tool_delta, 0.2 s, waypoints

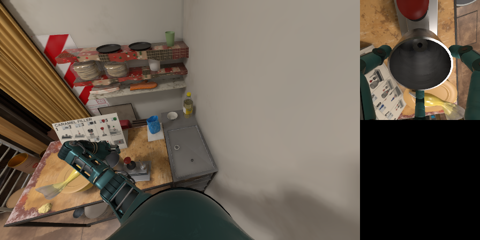R -410 679 295, 0 100 -1, -52 -1 -86, 105, tips 0 -61 153, 53 31 152, -53 30 152. Base. Head 0 48. Camera 1733, 0 74 67, 100 0 0

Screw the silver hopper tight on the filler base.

R498500499500500540485t500508500i491495500m509495500 B500500500
